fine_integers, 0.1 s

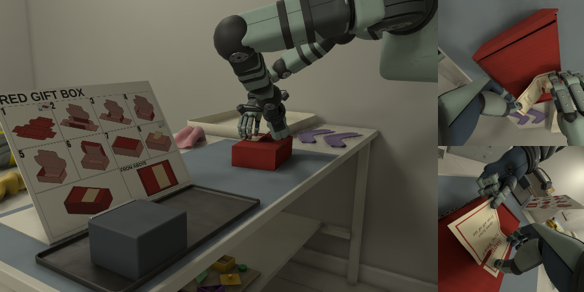R 562 -16 858, 1 1 -100, -20 98 1, 40, tips 13 12 104, 18 65 105, 4 64 104, -11 66 102. L 474 -19 889, 59 -80 -13, 38 13 91, 0, tips 15 -34 105, 14 -43 106, 5 -37 56, -8 -35 49. Base. Camera -219 1002 1123, 66 -72 -23, -74 -67 1
56168,-1647,85765,-3164,31152,207,3992,1304,1208,10447,1772,6484,10513,384,6436,10439,-1065,6590,10217,47402,-1896,88876,14820,8382,1754,0,1500,-3387,10512,1431,-4311,10553,538,-3732,5581,-824,-3487,4919,0,0,0

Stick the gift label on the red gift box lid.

55956,-1902,84325,-3077,31264,71,3975,1245,1347,10463,1749,6517,10545,293,6666,10616,-1063,6557,10220,47391,-2020,88977,14810,8367,1699,0,1502,-3293,10517,1446,-4400,10550,540,-3735,5574,-825,-3489,4911,4,-1,2
